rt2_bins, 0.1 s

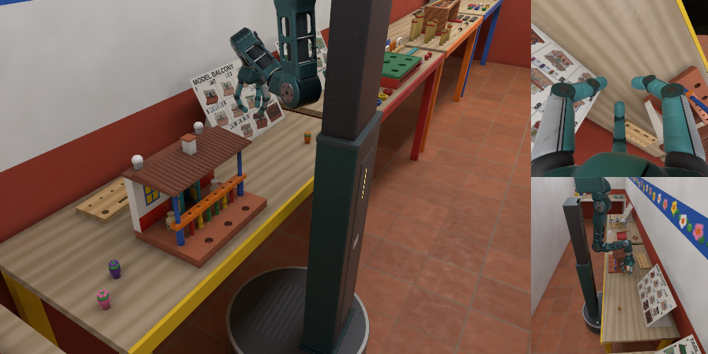R 254 -151 210, -3 0 -100, -18 98 1, 43, tips 0 -30 152, 25 15 152, -26 15 152. Base. Camera -396 1035 774, 39 -76 -53, -89 -46 0

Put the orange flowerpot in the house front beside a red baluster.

0 123 116 121 125 126 119 181 128 128 128 128 128 128 128 128 128 128 128 128
